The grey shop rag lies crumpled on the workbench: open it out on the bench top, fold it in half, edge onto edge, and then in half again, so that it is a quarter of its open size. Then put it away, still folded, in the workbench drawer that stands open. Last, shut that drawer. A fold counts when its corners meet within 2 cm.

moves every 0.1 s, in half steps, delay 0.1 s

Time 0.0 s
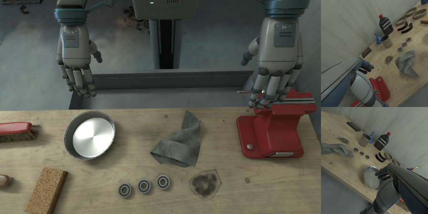C564 R454600321500600500497500400093t515490622i521603619m504605623r487605619l472601598e396553412 L548587305500600500504500600093t515510622i521397619m504395623r487394619l472398598e602549399

hold
Lm500501500
Li498500500m500515501r500508502l500502501
Li496500500m500539494r500536501l501519507
Li495500500m501558477r501558485l504543503
Lm502553465r503562465l508561482
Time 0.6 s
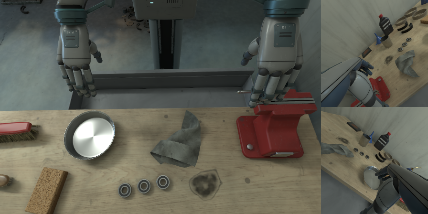C564 R454600321500600500497500400093t515490622i521603619m504605623r487605619l472601598e396553412 L548587305500600500504500600087t515510622i519397619m504420622r487415622l472408603e602549399

Li498500500m502532470r504541461l509550468
Lr503518471l506527473
Lm501503493r501505486l503508483
Lm500501497l502502493
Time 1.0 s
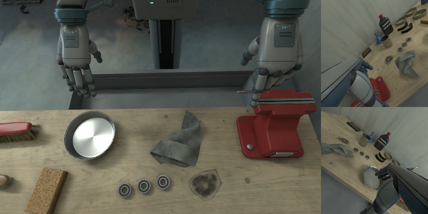C564 R454600321500600500497500400093t515490622i521603619m504605623r487605619l472601598e396553412 L548587305500600500504500600065t515510622i516397619m506463589r491468583l480466577e602549399

hold
L499500496496500501500r500500498
L498500488492500499500
L497502480488502498500
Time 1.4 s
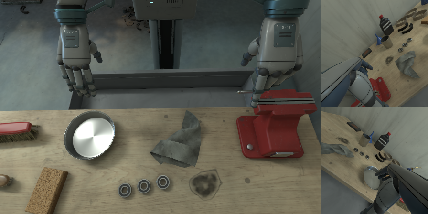C564 R454600321500600500497500400093t515490622i521603619m504605623r487605619l472601598e396553412 L548587304500600498504502600065t515510622i516397619m506464587r491468579l481467571e602549399

L494502475482502499500
L490500469478504499500l501500500
L485498466474506500500e500502498
L479496465470510500500e500500498
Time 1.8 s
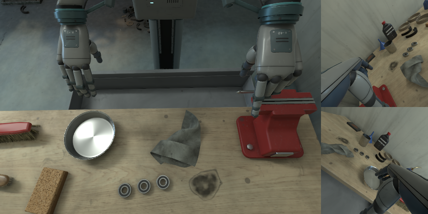C564 R454600321500600500497500400093t515490622i521603619m504605623r487605619l472601598e396553412 L546587298501599484507516599065t515510622i516397619m506464587r491468579l482467571e602550399

L469492464464514503500e502504498
L459486465460516506500e503506495
L449476467459520510500e501506494
L440468476460526516500e501506494
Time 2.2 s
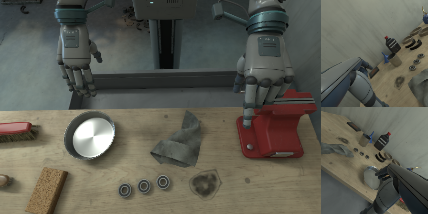C564 R454600321500600500497500400093t515490622i521603619m504605623r487605619l472601598e396553412 L538584289495591458516542589065t515510622i516397619m506464587r491468579l482467571e602550398

L436466487464530517500e501508494
L435464497468530519500e501506492
L436464503474530520500e499506492
L437468513480534519500e499506492
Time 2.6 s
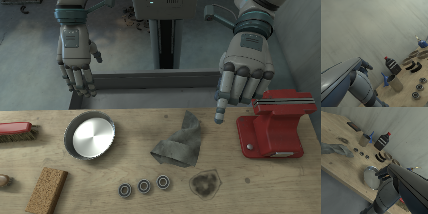C564 R454600321500600500497500400093t515490622i521603619m504605623r487605619l472601598e396553412 L524576286474576440526565571065t515510622i516397619m506464587r491468579l482467571e602551396

L439480523488536514500e499506492
L440494533495538509500e501506490
L443510540505538505500e501508490
L452526543512536498500
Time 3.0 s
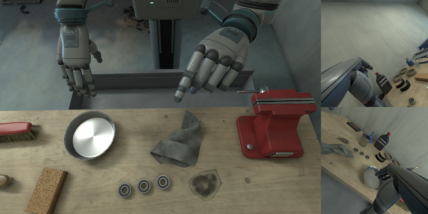C564 R454600321500600500497500400093t515490622i521603619m504605623r487605619l472601598e396552412 L509573292452569446538572558065t515510622i516397619m506464587r491468579l482467571e601551395

L463540541517534492500e497506490
L476550542520528487500e499508490
L489560538524520481500e499506492
L500562532525514476500e497504492
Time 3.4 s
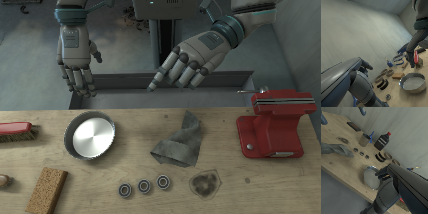C564 R454600321500600500497500400093t515490622i521603619m504605623r487605619l472601598e396553412 L502583302448579468556561556065t515510622i516397619m506464587r491468579l482467571e600552393

L512564525527508474500e497504492
L521562517524502472500e497502492
L528558510522496471500e495502493
L533552505518490471500e495502495
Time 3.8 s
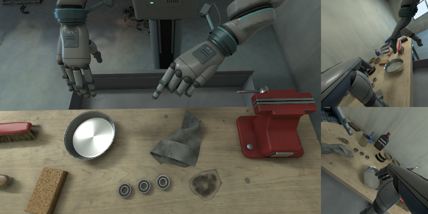C564 R454600321500600500497500400093t515490622i521603619m504605623r487605619l472601598e396552412 L506597308464592485569537562065t515510622i516397619m506464587r491468579l482467571e600553391

L536546501514488474500e495502495
L536538497511486476500e495500495
L533532493509486479500e495500495
L531524492505486481500e495500495
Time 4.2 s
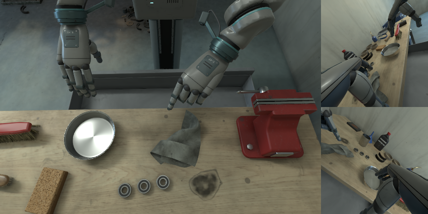C564 R454600321500600500497500400093t515490622i521603619m504605623r487605619l472601598e396553412 L514608308483598493568517572065t515510622i516397619m506464587r491468579l482467571e599554390

L527518492504486483500e497500496
L521512493502490488500e498498498
L513508494501494492500e498498498
L508504497499496496500e498500500
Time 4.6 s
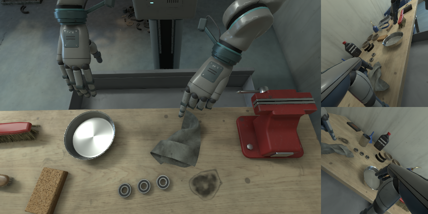C564 R454600321500600500497500400093t515490622i521603619m504605623r487605619l472601598e396553412 L520611306494600495563508578065t515510622i516397619m506464587r491468579l482467571e599554389

L504502499500498498500
hold
hold
hold
L500504500t500494500i499505502
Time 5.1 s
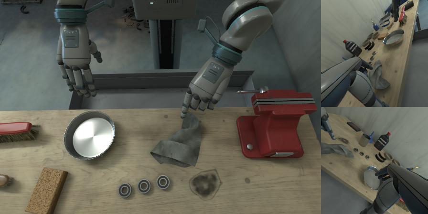C564 R454600321500600500497500400093t515490622i521603619m504605623r487605619l472601598e396553412 L521612306496600494562507579065t515510622i516397619m506464587r491468579l482467571e598554389

L498506500t500488500i499511503
L498510500t500488500
L498512500t500489500i500511503
L500514500t500488500i500512502
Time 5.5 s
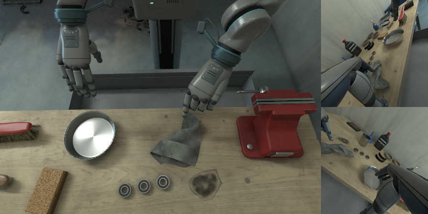C564 R454600321500600500497500400093t515490622i521603619m504605623r487605619l472601598e396553412 L521613306496600494562507578049t515499622i515406621m506464587r491468579l482467571e598554389

L500514498t500489500i500512501
L498514498t500491500i500512501
L498512500t500494500i500510500
L498512500t500496500i500505500
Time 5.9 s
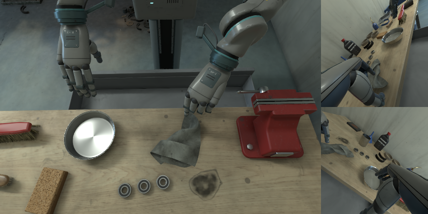C564 R454600321500600500497500400093t515490622i521603619m504605623r487605619l472601598e396553412 L521616306496600494562507578030t515487622i515421623m506464587r491468579l482467571e598554388

L498512500t500496500i500501500
L500514500t500494500i500502500
L500514498t500499499i500508499m500500499r500501499l501500499
L498516498t500499500i500502500m501500500l501500500
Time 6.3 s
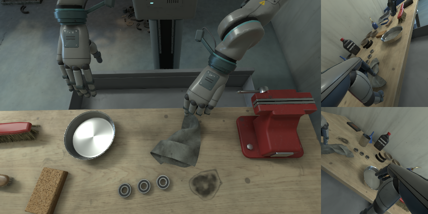C564 R454600321500600500497500400093t515490622i521603619m504605623r487605619l472601598e396553412 L521619306496600494562507578022t515481622i515425623m506464587r491468579l482467571e598555388

L498516498t500499500m500500501
L498518498t500494499i500504500m500501500r500500499l501500500
L497518496t501485497i501515498m500502496r500501496l501501497
L497518496t500499500i500499500m500500499r500500499l500500501
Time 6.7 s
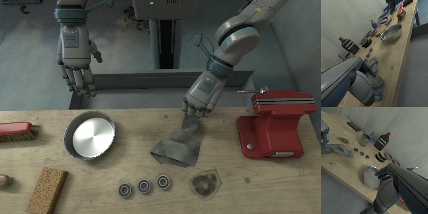C564 R454600321500600500497500400093t515490622i521603619m504605623r487605619l472601598e396553412 L520623305496600495562507578017t515478622i515429623m506464587r491469578l482468570e597555387

L497518496m500499501r500500501l500500501e499506492
L497518496e499508492
L498518498e497506492
L498518498
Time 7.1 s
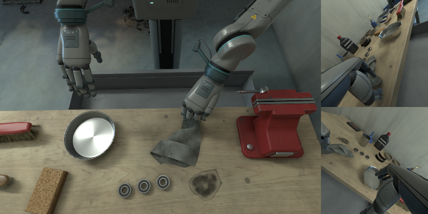C564 R454600321500600500497500400093t515490622i521603619m504605623r487605619l472601598e396553412 L519627304496600495562507579018t515478622i515427623m506463587r491469578l482468570e596556385

L498518498
L498514498
L500510500
hold
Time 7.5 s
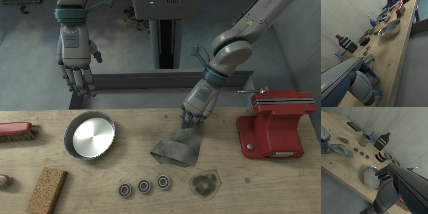C564 R454600321500600500497500400093t515490622i521603619m504605623r487605619l472601598e396553412 L519630304496600495562507579019t515479622i515427623m506463587r491469579l482468570e595557383

hold
L500500500
Lt500494500i500506500
hold
Li500506500
Lt500495500i500506499
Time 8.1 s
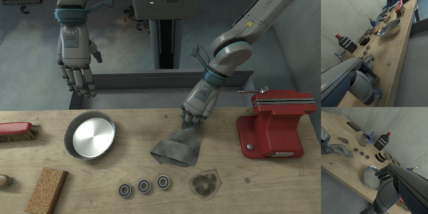C564 R454600321500600500497500400093t515490622i521603619m504605623r487605619l472601598e396553412 L519631304496600494562507579013t515475622i515431623m506463587r491469579l482468570e595557383

Lt500496500i500506499
Lt500496500
Lt500496500i500500501
Lt500496500
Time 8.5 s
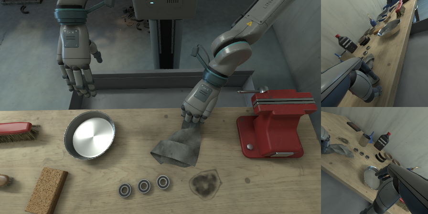C564 R454600321500600500497500400093t515490622i521603619m504605623r487605619l472601598e396553412 L519631304496600494562507579005t515470622i516437622m506463587r491469579l482468570e595557383

Lt500495500i500499500
Lt500495500i501503500
Lt500496500
Lt500496500i499500500
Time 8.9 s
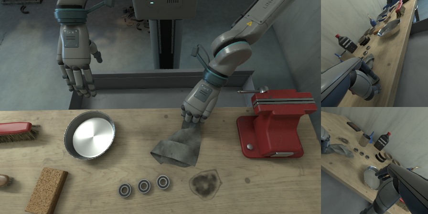C564 R454600321500600500497500400093t515490622i521603619m504605623r487605619l472601598e396553412 L519631304496600494562507579000t515465622i516437622m506463587r491469579l482468570e595557383

Lt500496500i500503499
Lt499496500i500504499
Lt500496500i501503500
Lt499495500i499496501
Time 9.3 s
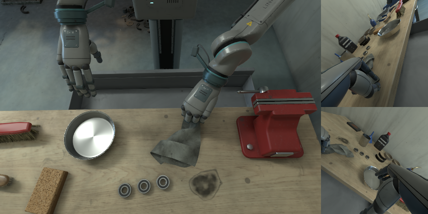C564 R454600321500600500497500400093t515490622i521603619m504605623r487605619l472601598e396553412 L519631304496600494562507579000t515461622i516440622m506463587r491469579l482468570e595557383

hold
Lt499495499i500503499
Lt500493499i501504499
hold
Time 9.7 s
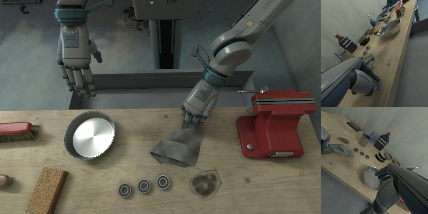C564 R454600321500600500497500400093t515490622i521603619m504605623r487605619l472601598e396553412 L519631304496600494562507579000t515460623i516438622m506462588r491469579l482468570e595557383

Li499495501
Lt499493498i499494501
hold
Li500499500
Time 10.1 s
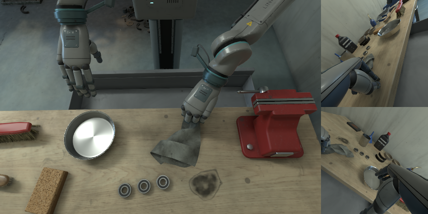C564 R454600321500600500497500400093t515490622i521603619m504605623r487605619l472601598e396553412 L519631304496600494562507579000t516458624i516438622m506462588r491469579l482468570e595557383

Li500499500
Li500499500
hold
Lt499498498i500498500
hold
Lt500490495i500502500m500502498r500500498l501500499
Lt499494499i499498501m500502499r500500499l501500500
Lt499496500
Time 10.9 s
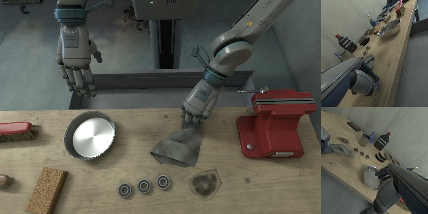C564 R454600321500600500497500400093t515490622i521603619m504605623r487605619l472601598e396553412 L519631304496600494562507579000t516458622i516435622m506462587r491469578l482468570e595557383

Li500501500
Lt499495499i501504500
Li501505499
Li501504499
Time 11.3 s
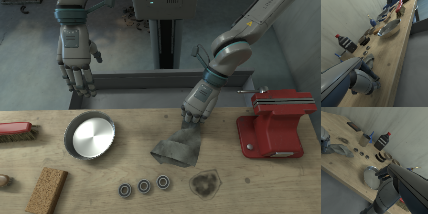C564 R454600321500600500497500400093t515490622i521603619m504605623r487605619l472601598e396553412 L519631304496600494562507579000t516458624i515435623m506462588r492469578l482468570e595557383

Lt499494498i500503499
Li500497500
Li499495501
hold
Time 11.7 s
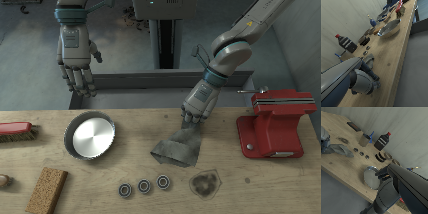C564 R454600321500600500497500400093t515490622i521603619m504605623r487605619l472601598e396553412 L519631304496600494562507579000t516457623i516438622m506462588r492469578l482468570e595557383

Li499497501
Li500501500
Li500502500
Li500504500
Li500503500
Lt499498498i501504499
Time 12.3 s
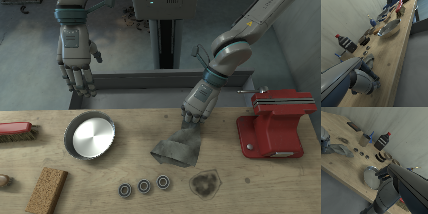C564 R454600321500600500497500400093t515490622i521603619m504605623r487605619l472601598e396553412 L519631304496600494562507579000t517457623i515436622m506462588r492469578l482468570e595557383

Li501505499
Lt498499499m500501499
Lt498500500i499496501
Li499495501
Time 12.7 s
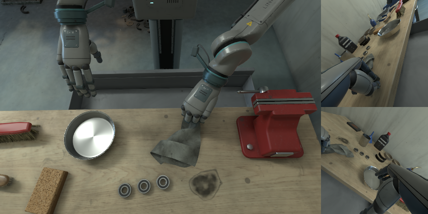C564 R454600321500600500497500400093t515490622i521603619m504605623r487605619l472601598e396553412 L519631304496600494562507579000t516458623i517441621m506463587r492469578l482468570e595557383

Lt499499499i500499500
Li501503499
hold
Li499497501
Lt499500499i499494501
Lt499500500i499495501
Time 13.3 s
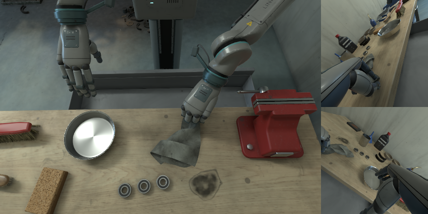C564 R454600321500600500497500400093t515490622i521603619m504605623r487605619l472601598e396553412 L519631304496600494562507579000t516459622i517440622m506463587r492469578l482468570e595557383

Li500501500
Lt499501500i500503500
Li500502500
Li501504499
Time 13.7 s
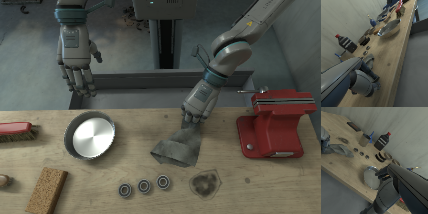C564 R454600321500600500497500400093t515490622i521603619m504605623r487605619l472601598e396553412 L519631304496600494562507579000t516460622i516438622m506463587r492469578l482468570e595557383

Li501505499
Li500503499
Li499496501
hold
hold
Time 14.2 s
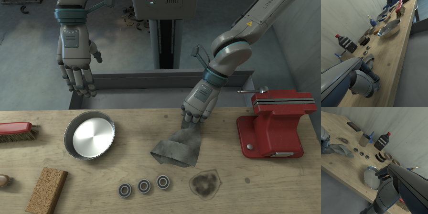C564 R454600321500600500497500400093t515490622i521603619m504605623r487605619l472601598e396553412 L519631304496600494562507579000t516460622i516441621m506463587r492469578l482468570e595557383

Li500503500
hold
Li501505499
Lt499506500i500498500
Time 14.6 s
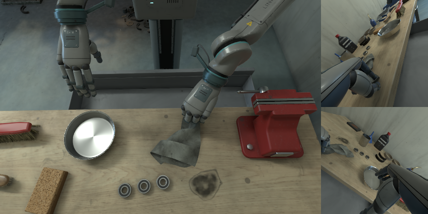C564 R454600321500600500497500400093t515490622i521603619m504605623r487605619l472601598e396553412 L519631304496600494562507579000t516460622i516440622m506463587r492469578l482468570e595557383

Lt499510500i499494501
hold
hold
Lt500502500
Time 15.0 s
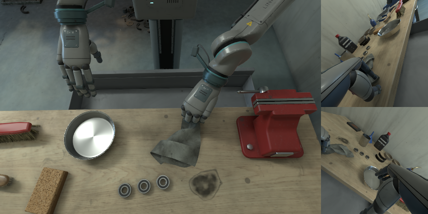C564 R454600321500600500497500400093t515490622i521603619m504605623r487605619l472601598e396553412 L519631304496600494562507579005t515469622i515435623m506463587r492469578l482468570e595557383

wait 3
Lt501494500i501505499
hold
Lt500494500i500503500
Lt500496500i500498501
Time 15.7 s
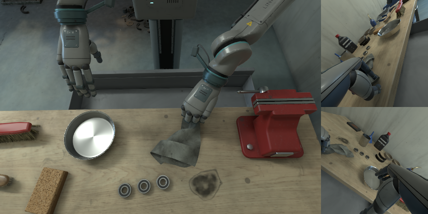C564 R454600321500600500497500400093t515490622i521603619m504605623r487605619l472601598e396553412 L519631304496600494562507579000t515465622i516439622m506463587r492469578l482468570e595557383

Lt499496500
Lt500496500i501503500
Lt500496500i500504499
Lt500495500i500505499
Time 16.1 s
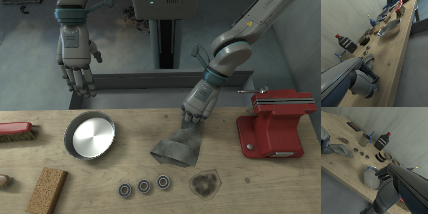C564 R454600321500600500497500400093t515490622i521603619m504605623r487605619l472601598e396553412 L519631304496600494562507579000t515461622i516439622m506463587r492469578l482468570e595557383

Li500505499
Lt500495500
Lt500494499i501504499
Lt500493499i501504499
hold
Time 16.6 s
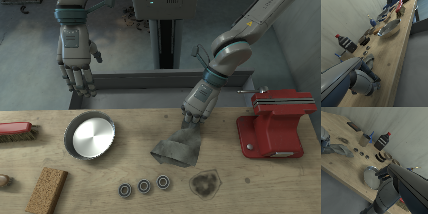C564 R454600321500600500497500400093t515490622i521603619m504605623r487605619l472601598e396553412 L519631304496600494562507579000t516459624i517444621m506462587r492469578l482468570e595557383

Li500503499
hold
L500500500504500497500t499509497i498492501
L500502498509500493500t499511497i498491502
L497506496514500488500t499511497
L497508496518500485500t500505500i500497501
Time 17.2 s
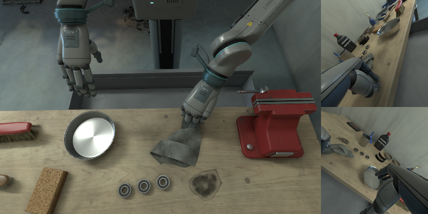C564 R454600321500600500497500400093t515490622i521603619m504605623r487605619l472601598e396553412 L519631304498600498562503579000t515464622i516439622m506463587r492469578l482468570e594557382

L498508498516500488500t500500501i500501500
L498504500
L500504502502500498500
hold
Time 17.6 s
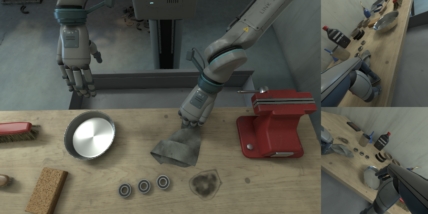C564 R454600321500600500497500400093t515490622i521603619m504605623r487605619l472601598e396553412 L519632304506600508561490578004t515469622i516436622m506463587r492469578l482468570e589557379

hold
hold
L500502500
L500504500
L500506500
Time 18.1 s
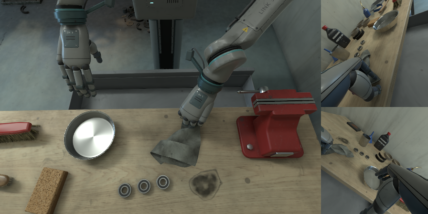C564 R454600321500600500497500400093t515490622i521603619m504605623r487605619l472601598e396553412 L519633304506599508561490578003t515468622i516437622m506463587r492469578l482468570e589557379

L500508500
L500510500t500494500i501505499
hold
hold
Lt500495500
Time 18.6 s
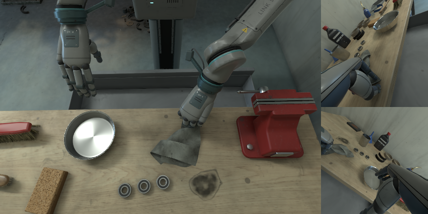C564 R454600322500600500497500400093t515490622i521603619m504605623r487605619l472601598e396553412 L519633304506600507561491578000t515464622i516440622m506463587r492469578l482468570e589557379

Lt500495500i499496501
Lt500495500i499493501
Lt500495499i499491501
Lt500494499i499492501
